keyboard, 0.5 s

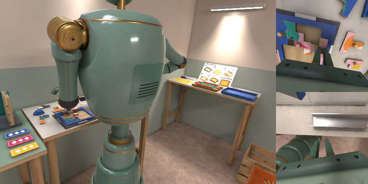R -5 445 1116, -23 97 13, 50 0 87, 20. L -426 473 969, 0 100 0, -69 0 73, 11. Base. Camera 516, 2 32 95, 100 -8 0

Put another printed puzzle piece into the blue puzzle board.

L> f5 w1 x11
